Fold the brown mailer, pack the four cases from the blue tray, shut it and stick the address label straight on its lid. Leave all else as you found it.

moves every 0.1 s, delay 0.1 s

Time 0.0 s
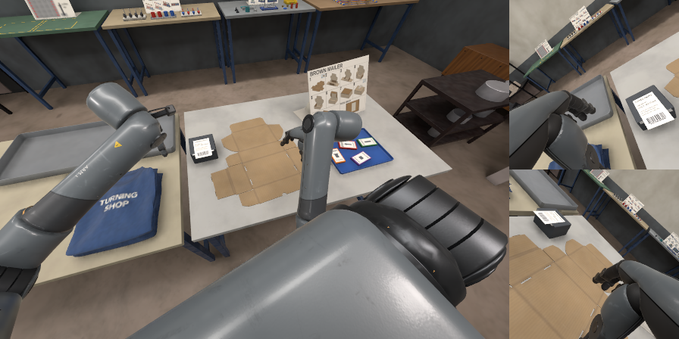C556 R537621349500600499451501587096t517487622i529606624m506607625r482607621e536623261 L423600346500600501549501413096t517513622i529394623m506393625r482393621e394581248 E470555

hold
B496500504
B486500516
B473499532
R500497496 L500497494 B461498548
B451497559
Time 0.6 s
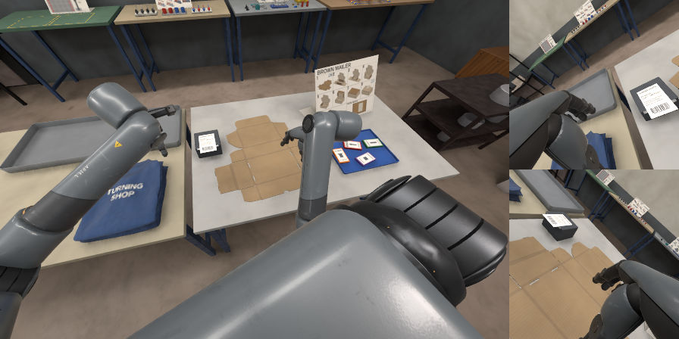C556 R537622349500600499451501587096t517487622i529606624m506607625r482607621e536623260 L423600346500600500549500413096t517513622i529394623m506393625r482393621e394581250 E470555

R500498496 B444497565
B440496568
L502499500 B441496567
B444497563
B450497556
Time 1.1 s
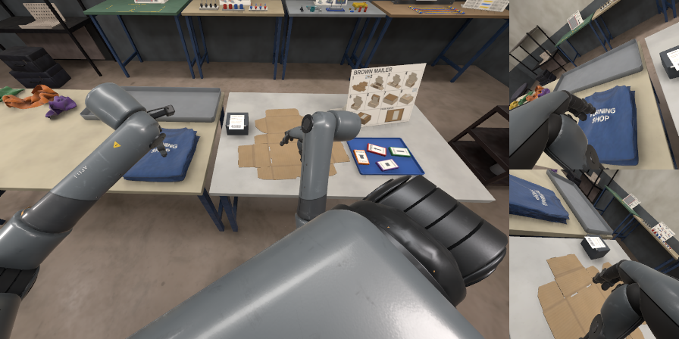C556 R537621350500600499451501587096t517487622i529606623m506607625r482607621e536623263 L423600346500600501549501413096t517513622i529394623m506393625r482393621e393581253 E470555

B460498546
R500501502 B471499532
L501502504 B485499515
R501502504 L502502505 B493500500
B488500485
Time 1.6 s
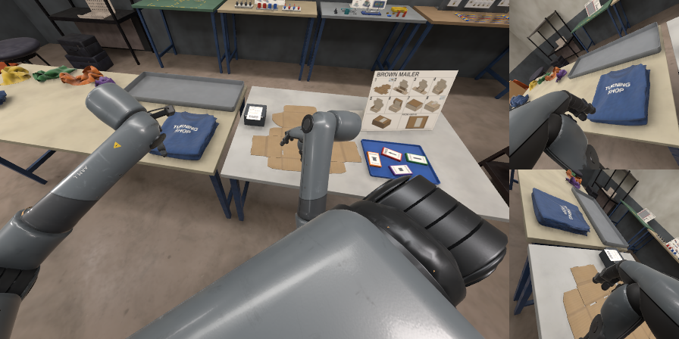C556 R537621350500600500451500587096t517487622i529606623m506607625r482607621e536623262 L423599347500600501549501413096t517513622i529394623m506393625r482393621e393581249 E470555

B476500469
R504498495 L503497496 B463501454
L506494493 B452502441
B444503432
R503499497 L503497498 B441504428
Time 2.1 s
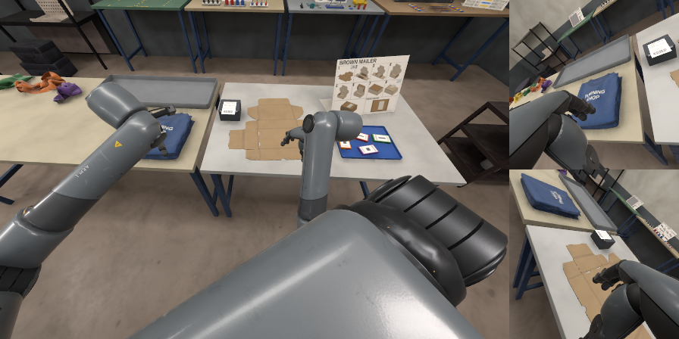C556 R537621349500600499451501587096t517487622i529606623m506607625r482607621e534623264 L424600346500600501549501413096t517513622i529394623m506393625r482393621e392581247 E470555

L499501501 B441504427
B443504431
R498499500 B449503439
B456503449
B467502463
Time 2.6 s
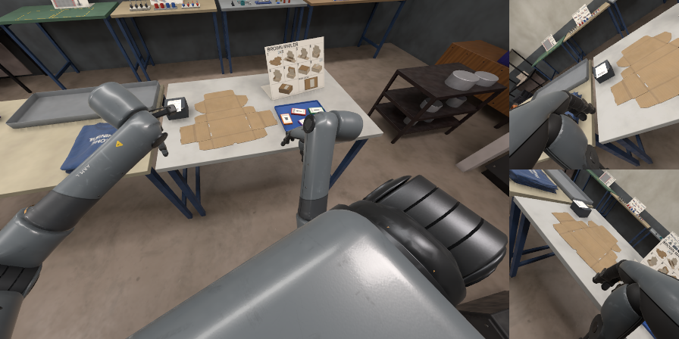C556 R537621349500600499451500587096t517487622i529606623m506607625r482607621e534623264 L423599347499600501549501413096t517513622i529394623m506393625r482393621e392581248 E470555

R497501502 L497502501 B480501479
R495501503 L495503502 B495501495
R494501504 L494503503 B507501499
B518501495
B529500487
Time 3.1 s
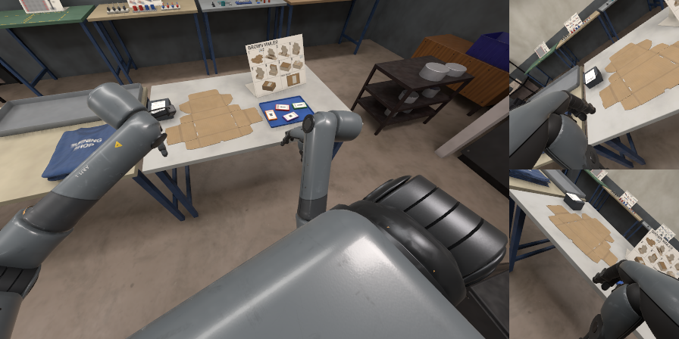C556 R537621350500600500451500587096t517487622i529606623m506607625r482607621e537623261 L423599347499600501549501413096t517513622i529394623m506393625r482393621e394581247 E470555

B539500481
B547499477
R500502502 B554499476
B560499474
B564499474
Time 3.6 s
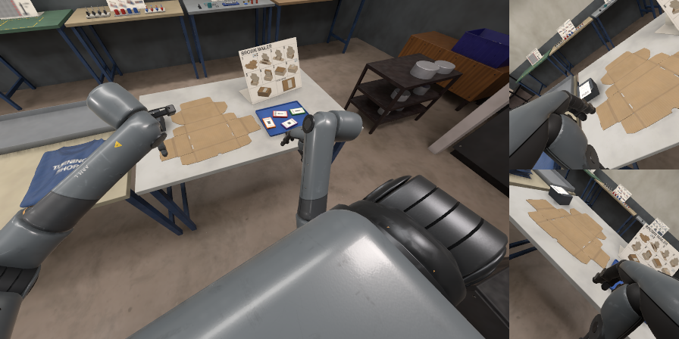C556 R537621349500600499451500587096t517487622i529606623m506607625r482607621e538623258 L423600346500600501549501413096t517513622i529394623m506393625r482393621e395581244 E470555

B566498472
B566498472
B564498474
B561499477
R500499499 B554499479
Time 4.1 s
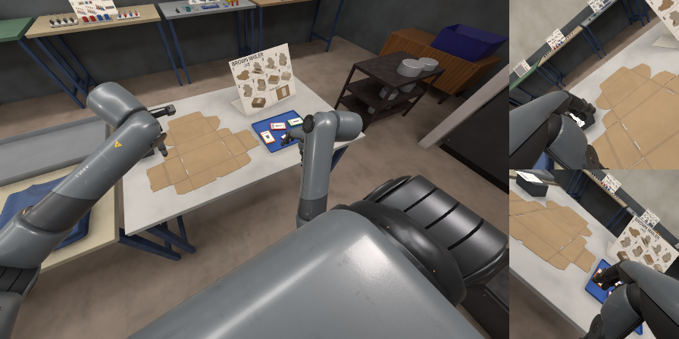C556 R537621349500600499451501587096t517487622i529606623m506607625r482607621e538623257 L423600346500600501549501413096t517513622i529394623m506393625r482393621e396581243 E470555

L501499498 B548499481
B540499483
R501499499 L501499498 B530500488
B518500493
B508500497
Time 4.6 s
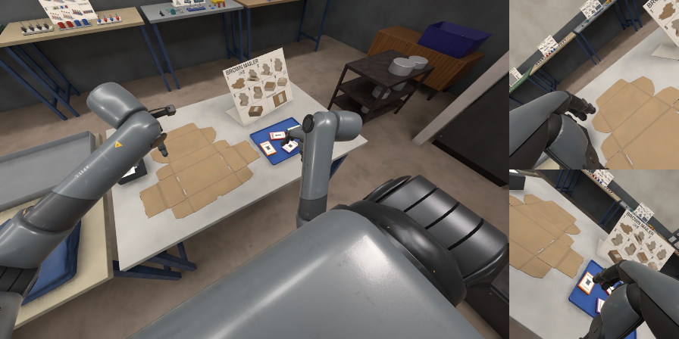C556 R537621349500600499451501587096t517487622i529606623m506607625r482607621e537623259 L423600346500600500549500413096t517513622i529394623m506393625r482393621e395581245 E470555

hold
hold
hold
hold
R499501501
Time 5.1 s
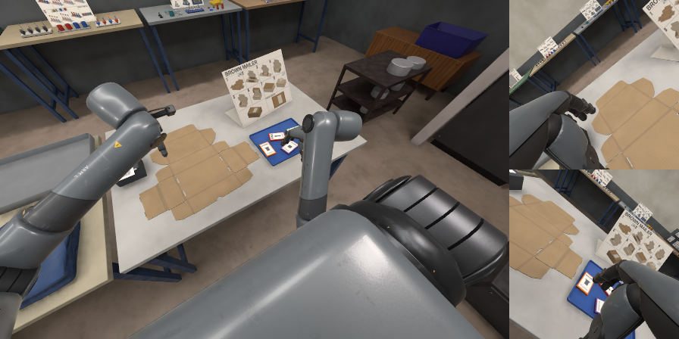C556 R537621349500600499451500587096t517487622i529606623m506607625r482607621e536623261 L423600346500600501549501413096t517513622i529394623m506393625r482393621e394581248 E470555

hold
hold
hold
hold
hold
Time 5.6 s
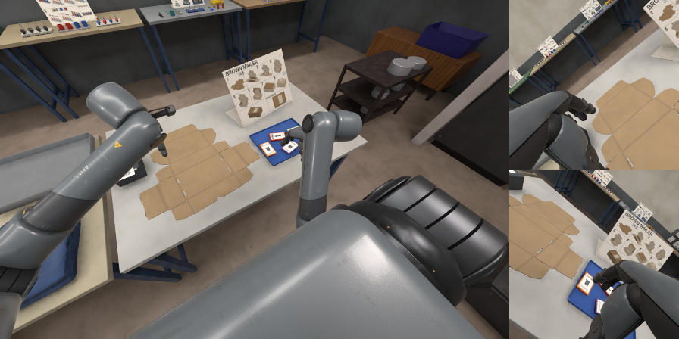C556 R537621349500600499451501587096t517487622i529606623m506607625r482607621e536623261 L423600346500600501549501413096t517513622i529394623m506393625r482393621e394581248 E470555

R500504500e500504500 L500505500e500504500
R500511500e500512500 L500511500e500512500
R500517500e500517500 L500516500e500517500
R500516500e500517501 L500516500e500517500
R500510500e500511501 L500510500e500510500
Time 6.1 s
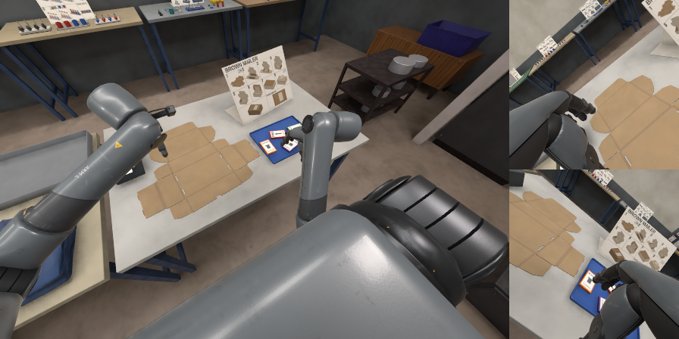C556 R537621349500600499451501587096t517487622i529606623m506607625r482607621e536622261 L423600346500600501549501413096t517513622i529394623m506393625r482393621e394580248 E470555

R500503500
hold
hold
hold
hold
E508497
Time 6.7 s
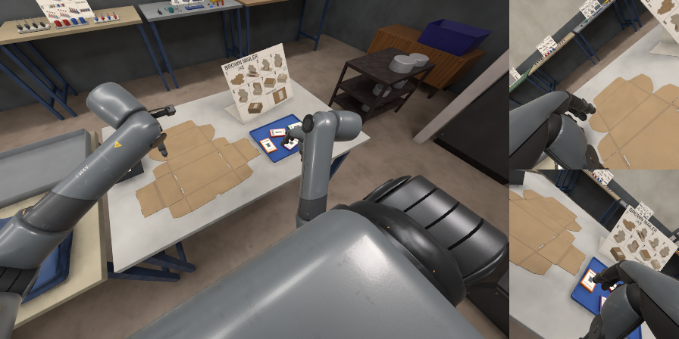C556 R537621349500600499451501587096t517487622i529606623m506607625r482607621e536623261 L423600346500600501549501413096t517513622i529394623m506393625r482393621e394581248 E470555

E529488
E552478
E563473
E550479
hold
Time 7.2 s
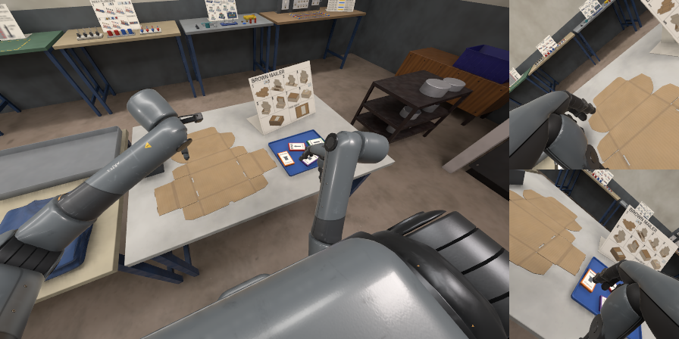C552 R557622340500600499466501594096t517487622i529606623m506607625r482607621e541624253 L444601357500600501534501406096t517513622i529394623m506393625r482393621e398583264 E480551

hold
hold
hold
hold
hold
R488507518497498501500t500501500i500499500m500499500r500499500e518501508 L488519497499499500500t500499500i500501500m500501500r500501500
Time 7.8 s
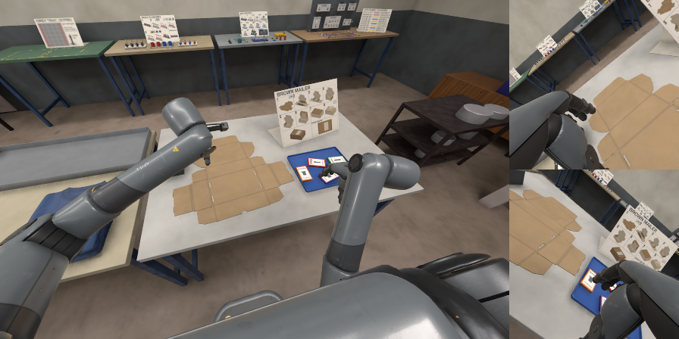C549 R568623333500600499476501597096t517487622i529606623m506607625r482607621e543625248 L457602361500600501524501403096t517513622i529394623m506393625r482393621e403584274 E486549

R476515536494497501500t500506502i499494501m500493500r501493500e535501517 L475539495498498499500t500497501i500502501r500503500
R472518542496498499500i499493501m500499500e538500516 L470547494497497499500t500488503i500506502m500504500
R471518542501500498500t500513503i499492502m500494500r501492500e535497513 L469546493497497499500t500499500i500501500m500502500r500501500
R471518541502500498500t500504500i500497500m500498500r500499500e534494518 L470545491498498499500
R472517540500499499500t500502500i500498500m500495500r500497500e530491527 L471544490498498500500
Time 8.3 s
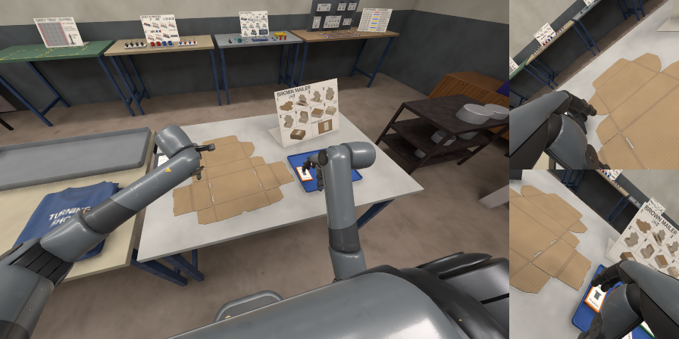C549 R555632352501600494473506596086t517497625i528597625m506602625r483598621e559625255 L444623358501600496528496404093t517507624i529398625m506396625r482396621e397589264 E486549

R473518540499498500500t500501500i500499500m500498500e513491532 L471543490498497500500
R472518542499498500500t500518501i499490501m500493500 L470544491498497499500t500501500
R471518543499498499500t500501500i500499500m500499500 L469545493498497499500
R471517542499498499500t500509500i500495500m500497500 L472541494498498499500
R472517542499499500500t500490498i501506499m500501500 L482525496
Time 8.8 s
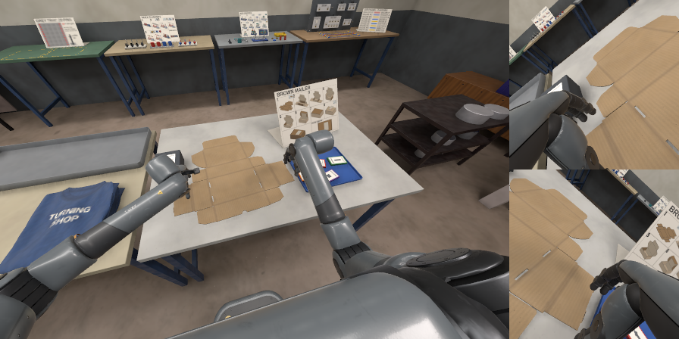C549 R540642375503599490470510595073t517505625i528592626m506596625r483596621e563620273 L428647353503600492532492406096t517511622i529396624m506396625r482395621e393595252 E486549

R472517542499499500500 L494508499
R472517542499498499500
R474515539499498499500
R483509524
R493503508 L500500499
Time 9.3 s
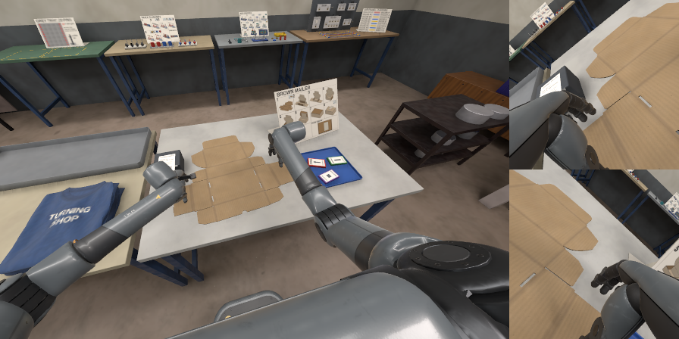C549 R526651396505599486467515593083t517497623i528597625m506597625r483596621e554610294 L425652353503600492533491406096t517511623i529396624m506396625r482395621e393596250 E486549

hold
hold
hold
hold
R499500501 L499500501
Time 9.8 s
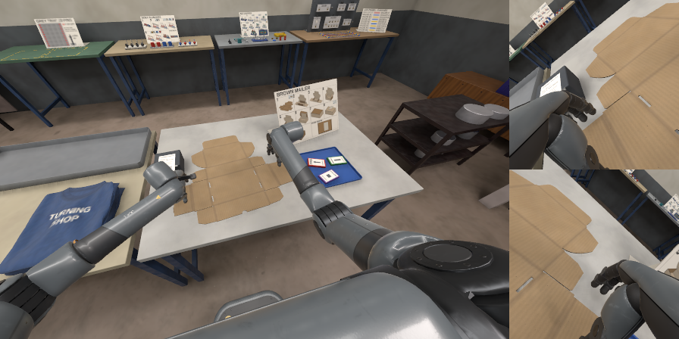C549 R525651397505599487467514593083t517497623i528597625m506597625r483596621e552608295 L425652353503600492533491406096t517511623i529396624m506396625r482395621e393596250 E486549

R499500501
hold
hold
R500510499 L497509507
R499519498 L493519512500499500500
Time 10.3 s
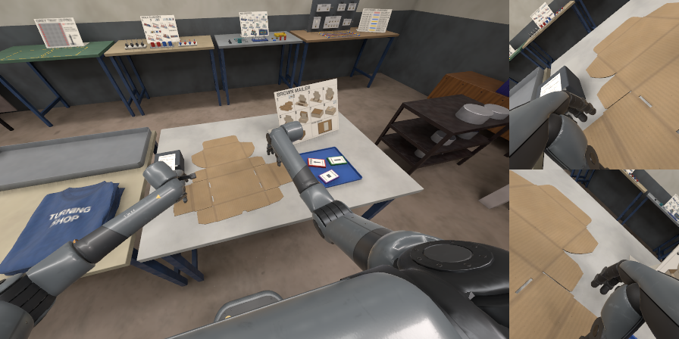C549 R525651397505599487467513593083t517497623i528597625m506597625r483596621e552608296 L425652353503600492533492406096t517511623i529396624m506396625r482395621e393596250 E486549

R499523499 L494524511
R499521499499501500500 L496523507500500500500
R500513499 L499514503
R500504500 L500509498499500500500
Lm500497501
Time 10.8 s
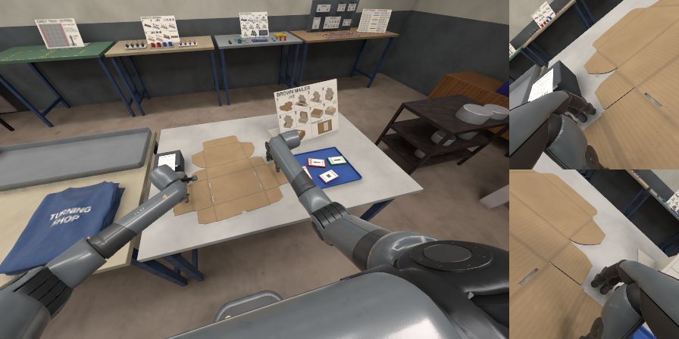C549 R524661397504599486468514594083t517497623i528597625m506597625r483596621e551609296 L422660359502600493533493406096t517511623i529396624m506397624r482395621e396598254 E486549

hold
Lm500497501
Lm500496501
Lm500495501
R499504501
R499506502 Lm500495501
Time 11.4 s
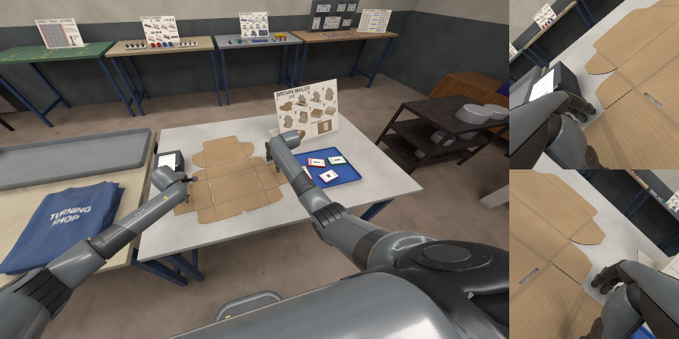C549 R524661397505599486468514594083t517497623i528597625m506597625r483596621e551609295 L422660359502600494533494406096t517511623i529396624m506397624r482395621e396598254 E486549

hold
Lm500494500
Lm500494500
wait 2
R503504492499499500500m500502500 L503506492m500493500
R507503482m500502501 L506503483e492499490
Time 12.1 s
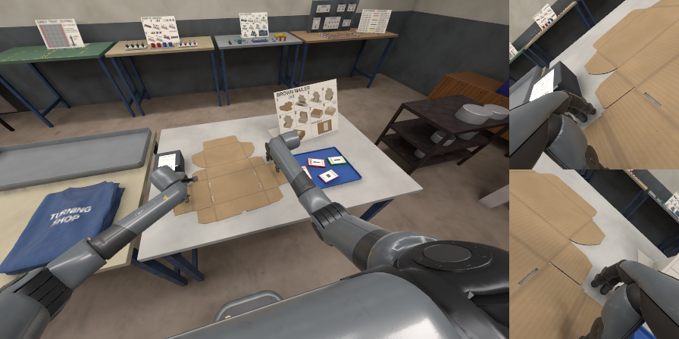C549 R524661397504599487468513594083t517497623i528597625m506596624r483596621e551609296 L422660358502600494533494406096t517511623i529396624m506396625r482395621e396598254 E486549

R508503469499501500500 L505503473e488498483
R507503458498503500500e516520464 L504502467497502499500m500504501
R506504452498503500500i500499500e521518461 L503502462498503499500i500501501m500506501
R505504452498502499500m500497500e517516460 L502502462498503499500m500508501
R505505453498502499500m500496500e511514460 L502503464498503499500m500507501
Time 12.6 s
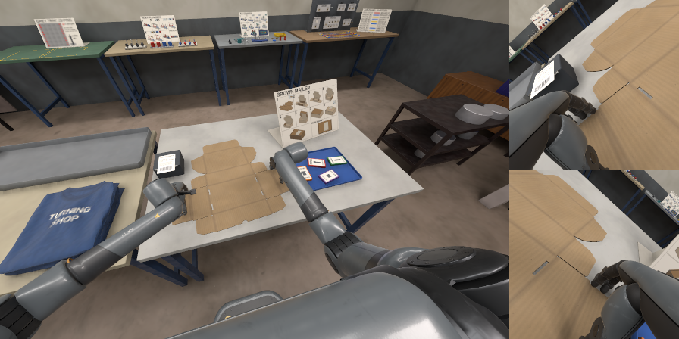C549 R528661377504599489470512595085t517497623i528597625m506599625r483596621e559619278 L425660342502600493531493405096t517511623i529394624m506390624r482395621e390598243 E486549

R505505454497503500500 L502503465498503499500m500507501
R505504453497503500500i500498500 L503502463498503499500i500502501m500506501
R505504455498503500500m500497501e513504462 L503502465498503500500m500506501
R503504472i500499501 L502503478m500505501
R501504490 Lm500504500
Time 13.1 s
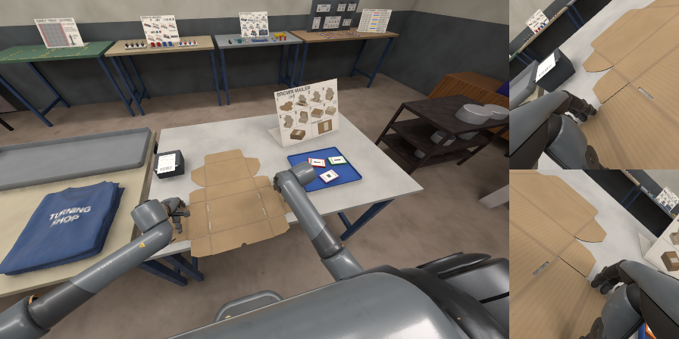C549 R530661354503599489475512596083t517497623i528596624m506597625r483596621e565624256 L426660325501600493525493404096t517511623i529397625m506395625r482395621e385595228 E486549

hold
L500503500498500499500
Rm500499500 Li500498499
Ri500501499
Li500498499m500501501e509512494
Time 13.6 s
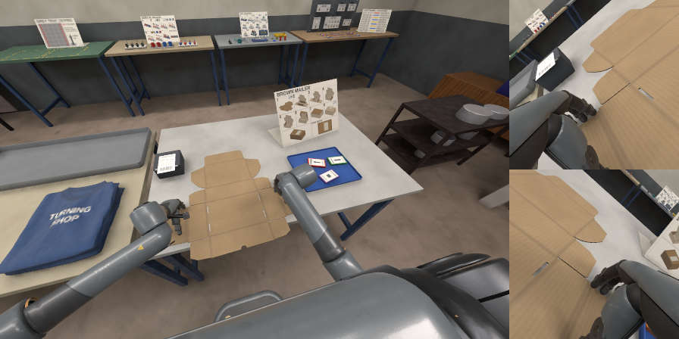C549 R530661353503599488476512596082t517497623i528595625m506596625r483596621e566624254 L426660324502600493525493404096t517511623i529397624m506397624r482395621e384594226 E486549

Ri500501499m500499500 Le519525488
L501502499e525530485
Le529531486
Ri500501500 Lm500500501e532529487
Le535528489
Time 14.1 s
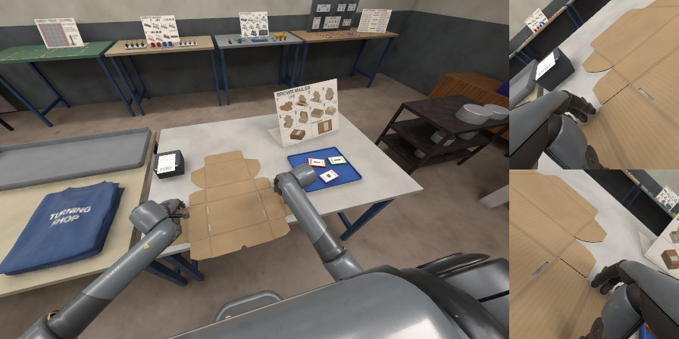C549 R530661353503599488476512596082t517497623i528596624m506596624r483596621e566624254 L426660324502600493526492404096t517511623i529396624m506397625r482395621e394606220 E486549

L501503499m500499500e538526490
Rm500500501 Le540524492
Ri500501501 Le535518495
hold
hold
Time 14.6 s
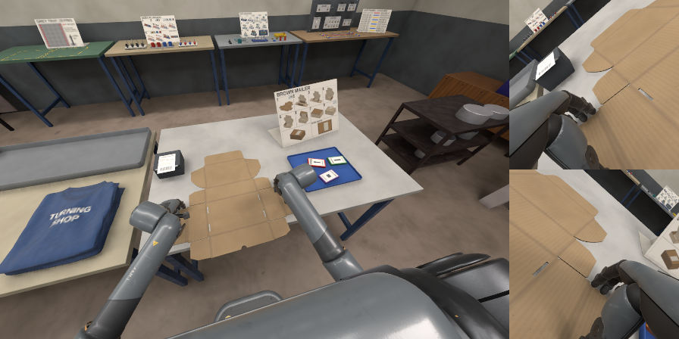C549 R530661353503599488476512596083t517497623i528597625m506596625r483596621e566624254 L426660324502600493526492404096t517511623i529396624m506396625r482395621e413619215 E486549

hold
R500495501498500499500t500504501m500497500r500497500 L499493501i500501501
R499486505498500501500t500510501i499494500m500492500r501492500 L503484502500502499500m500499500
R497481519498502511500t500513500i499490499m500489499r501488500 L519481499507511498500
R495482532498504521500i499491500m500488500r501488500 L537484492514519498500
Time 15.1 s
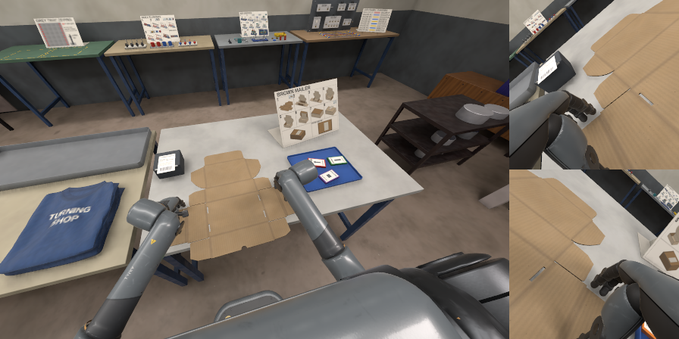C549 R530657354500599487476513596072t517503624i528593625m506591625r483591621e566624255 L427655324502600494522494403096t517511623i529396624m506396625r482395621e414619215 E486549

R494485539499505526500t500509500i499491500m500488500r501488500e498495529 L546487489516522497500
R495490542499506527500t500510500i499489500m500488500r501488500e505492530 L548489490516522497500
R496496543499506527500t500510500i499490500m500488500r501488500 L547492491515520497500
R495499544499506527500t500509500i499490500m500488500r501488500 L547494491514519497500i500499500
R493501544499506527500t500509500i499488500m500488500r501489500 L548496490514519496500
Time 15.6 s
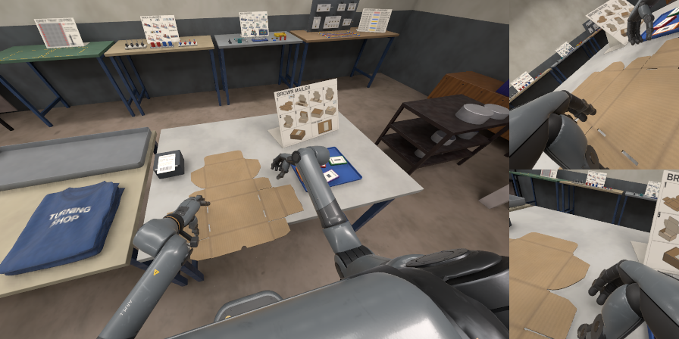C549 R525651376452587486481505598039t517519624i526577625m506572625r485571621e564621271 L452649319510597521484522404096t517511623i529397624m506395625r482395621e413617203 E486549

R493501543499506527500t500510500i499486500m500495500r500494500 L547498488513518496500
R492500542499506527500t500509500i499493500m500496500r500496500 L546500486512516497500
R492499539499506525500t500504500i499494500m500498500 L544502483511514498500
R495499524500505515500t500500499i500497499m500499499 L539505475510513498500
Rt500505498i500495498m500498499 L531508470509512497500
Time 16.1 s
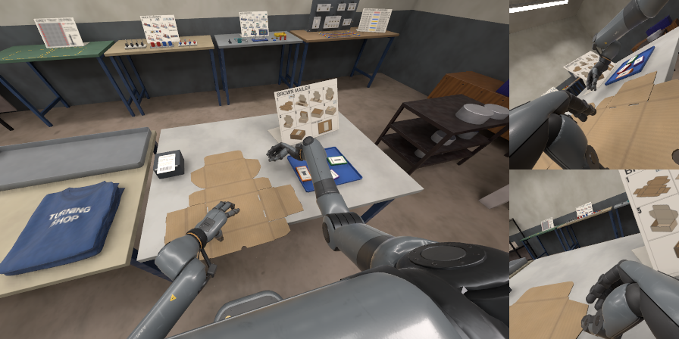C549 R519650398416554490489501599016t517530624i525563625m506562625r486562621e558612290 L478648312523590538457544421096t517511623i529397625m506395625r482395621e415616196 E486549

Rt500502500i500499500m500499500 L518514478505508498500
R500500499500500500500 L506519491
R500501501 L500518500
L500514502
L500512501
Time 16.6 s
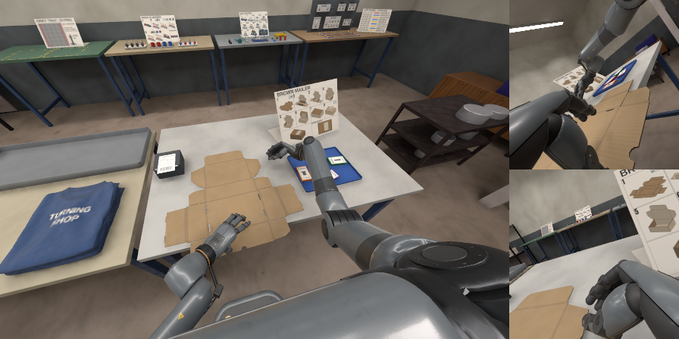C549 R519650399416553491490500599013t517532624i525561625m506561625r486562621e558611292 L485656305528587541451550428096t517511622i529397625m506395625r482395621e416614191 E486549

L499511499
L499508499
hold
hold
hold
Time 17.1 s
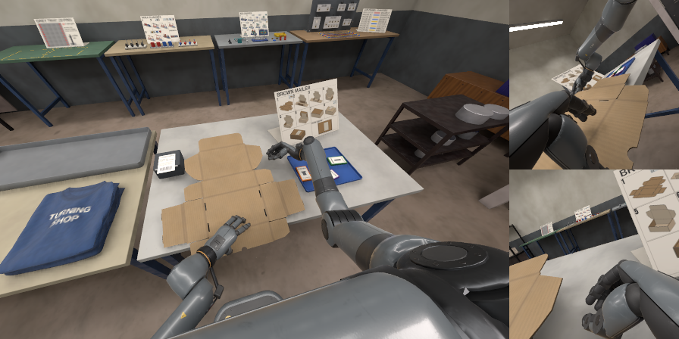C549 R519650399416553491490500599013t517532624i525561625m506561625r486562621e558611292 L485659305528587541451549428096t517510623i529397625m506395625r482395621e417615192 E486549

hold
hold
Lt501500500
R500500500
hold
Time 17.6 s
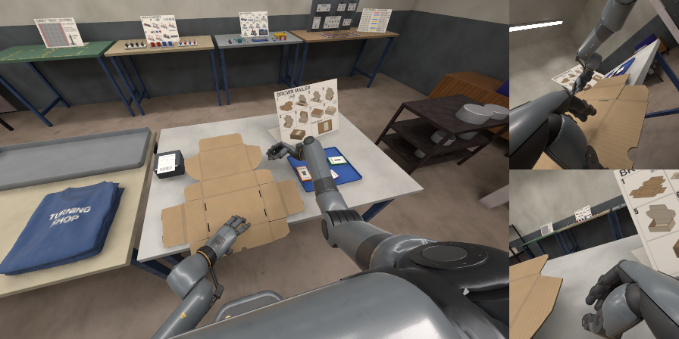C549 R519650399416553491490500599013t517532624i525561625m506561625r486562621e558611292 L485659305528587541451549428096t517511623i529397625m506395625r482395621e417615192 E486549

hold
L500503500
L501505500
L501506499
L501506499
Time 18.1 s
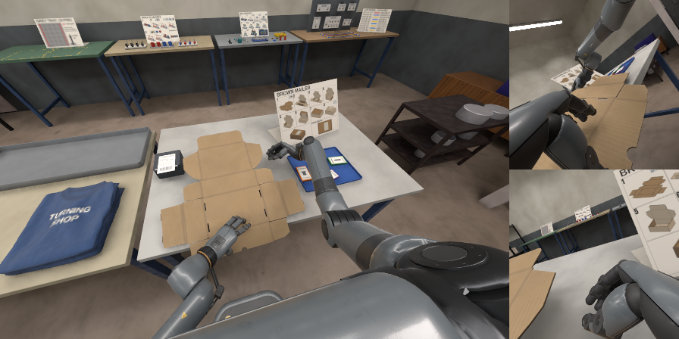C549 R519650399416553491490500599013t517532624i525561625m506561625r486562621e558611292 L485660305528587541451549428096t517511622i529397625m506395625r482395621e417615192 E486549

hold
Lt500500499
Lt500499499
hold
R498500499 Lt500497500
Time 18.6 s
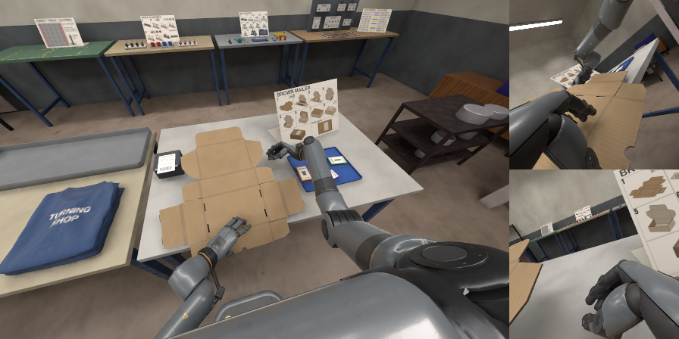C549 R519650399416553491490500599013t517532624i525561625m506561625r486562621e558611292 L485661304528587541451549428096t517511621i529397625m506395625r482395621e418615191 E486549

R486501495500500504500 Lt500495501
R472503490499500507500e492507491
R465503488499500508500e496507490
R464503488499499508500e500505492 Lt500496501
R465503489499499509500e502504494
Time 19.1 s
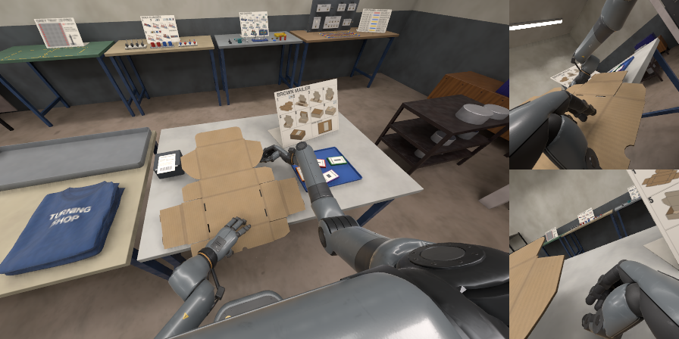C549 R507650395411544491490500599013t517532624i525561625m506561625r486562621e556613289 L485661304528587540451549428096t518510622i529397625m506395625r482395621e418615191 E486549

R464505488499499510500e501503496
R458504487498499515500e495501499 Lt499496501
R455504486498500520500e486500502 L500499501
R472502492498501514500 L500493501
R490500497 L500486501500499500500
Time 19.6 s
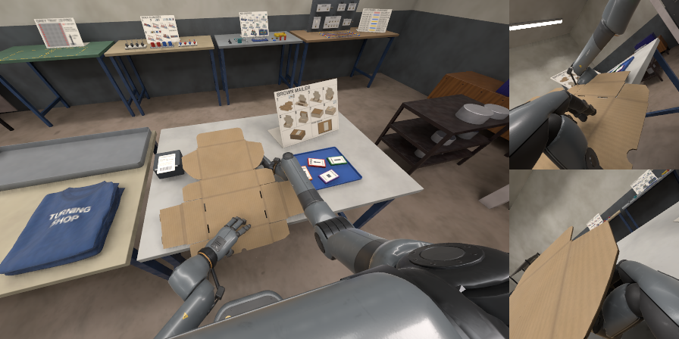C549 R485651388402519489489500599013t517532624i525561625m506561625r486562621e553614287 L485661304528587540451549428095t518508622i529397625m506395625r482395621e418615191 E486549

R500500500500500501500 L497480500496495502500
L493479499492491503500t499500501
L485487498490489504500t500504501
L479498497490488505500
L477505496490488505500t500503500
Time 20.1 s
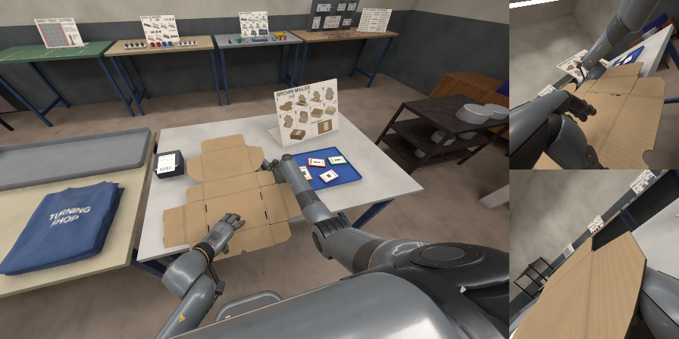C549 R484651388402517489489500599013t517532624i525561625m506561625r486562621e551614288 L480653304518593533460537416096t517509623i529397625m506395625r482395621e422615188 E486549

L477509497490488505500
L479511497489488505500
L481512497490489505500
L489507499494494503500
L496502500
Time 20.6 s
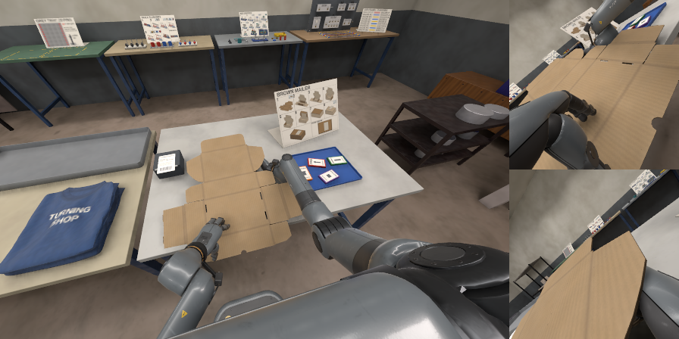C549 R484651388402517489489500599013t517532624i525561625m506561625r486562621e551614288 L468658301505598517477518404096t517511622i529397625m506395625r482395621e430616186 E486549

Lm500501500
L500501500500500501500
hold
hold
hold
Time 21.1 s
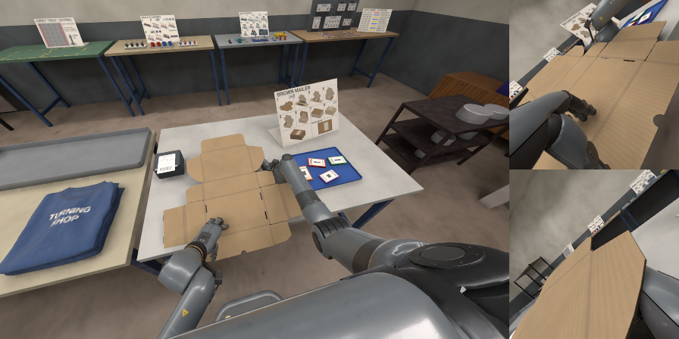C549 R484651388402517489489500599013t517532624i525561625m506561625r486562621e551614288 L467658301504599517477517404096t517511622i529397625m506395624r482395621e430617186 E486549

Lt518490503i501494498m500498500
Lt548463497i502483492m500484498r499492498
Lt559433479i504469481m500469491r498478491
Lt537415459i504465472m500460481r497473487
Lt496421455i503477480m500474484r498477486
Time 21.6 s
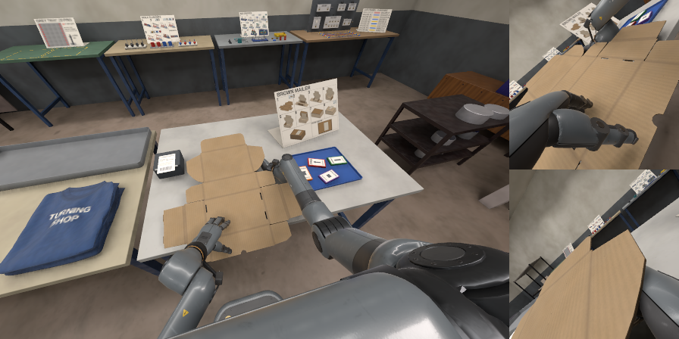C549 R484651388402517489489500599013t517532624i525561625m506561625r486562621e551614288 L468659301504599517477517404073t575462613i531375614m506371619r481380616e430617186 E486549

Lt478450470m500487490r498481484
Li501496495m500494494
Rt500501500 Lm500495496
R501499500 L500501500t495498500m500496496
R503495499500500498500 L499511500
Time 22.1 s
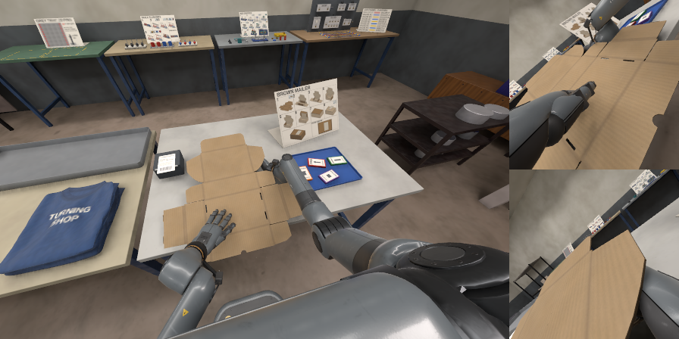C549 R484651388402517489489500599012t517532624i525561625m506561625r486562621e551614288 L468658301504599517477517404027t560398574i533361601m506348603r478356598e430617186 E486549

R505492497500500497500e514504493 L499521499500501500500
R505490496501500497500e516504493 L499524498
R505489496501500497500e513503492 L499525499500501500500
R505489496500500497500t500499499 L498527498499502500500
R504490497500500497500t500499500 L498528497i500498497
